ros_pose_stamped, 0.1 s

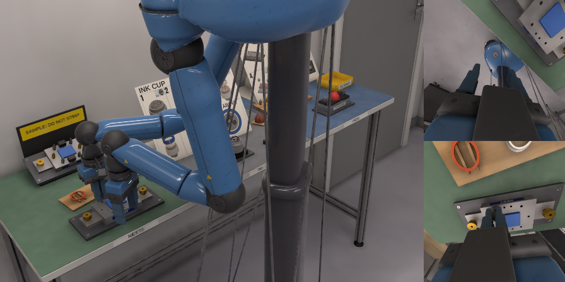R 456 87 63, 0 0 -100, -51 -86 0, 10. L 290 195 117, 0 0 -100, 0 -100 0, 63. Base. Camera -364 1127 968, 33 -80 -50, -93 -35 -5
right_pose: {position: {x: 0.4557, y: 0.0872, z: 0.0629}, orientation: {x: -0.965, y: 0.263, z: 0.001, w: 0.001}}
right_gripper: {position: 0.0102}
left_pose: {position: {x: 0.2904, y: 0.1951, z: 0.1168}, orientation: {x: 1.000, y: -0.001, z: 0.000, w: 0.002}}
left_gripper: {position: 0.0627}
base: {forward: 0.0000, left: 0.0000, turn_left: 0.000}

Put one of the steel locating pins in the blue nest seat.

right_pose: {position: {x: 0.4562, y: 0.0876, z: 0.0615}, orientation: {x: -0.965, y: 0.263, z: 0.000, w: 0.001}}
right_gripper: {position: 0.0003}
left_pose: {position: {x: 0.2905, y: 0.1952, z: 0.1168}, orientation: {x: 1.000, y: -0.001, z: 0.000, w: 0.002}}
base: {forward: 0.0000, left: -0.0001, turn_left: 0.000}
